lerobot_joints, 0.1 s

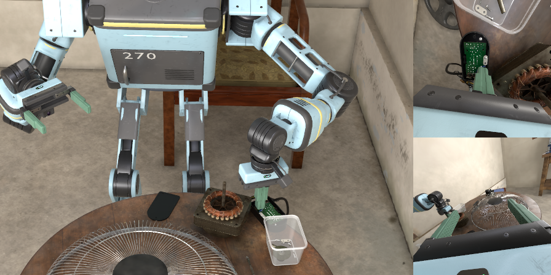R joints 45 24 6 139 -119 60 -9, 508 -191 268, 75 66 -7, 66 -75 -4, 110. L joints 93 47 -61 99 -110 97 63, 537 278 39, 0 0 -100, 30 -95 1, 0. Torso joints 280. Camera 1764 114 1135, -81 2 -59, 0 100 3
{"right_j1.pos": 45.1, "right_j2.pos": 24.5, "right_j3.pos": 6.5, "right_j4.pos": 138.5, "right_j5.pos": -118.8, "right_j6.pos": 60.5, "right_j7.pos": -8.7, "right_grip.pos": 100, "left_j1.pos": 92.9, "left_j2.pos": 46.9, "left_j3.pos": -60.9, "left_j4.pos": 99.3, "left_j5.pos": -110.4, "left_j6.pos": 97.2, "left_j7.pos": 63.2, "left_grip.pos": 0, "t1.pos": 280.1}

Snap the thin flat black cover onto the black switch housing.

{"right_j1.pos": 45.1, "right_j2.pos": 24.5, "right_j3.pos": 6.5, "right_j4.pos": 138.5, "right_j5.pos": -118.8, "right_j6.pos": 60.5, "right_j7.pos": -8.7, "right_grip.pos": 100, "left_j1.pos": 92.8, "left_j2.pos": 47.0, "left_j3.pos": -61.0, "left_j4.pos": 99.3, "left_j5.pos": -110.4, "left_j6.pos": 97.1, "left_j7.pos": 63.0, "left_grip.pos": 0, "t1.pos": 280.1}
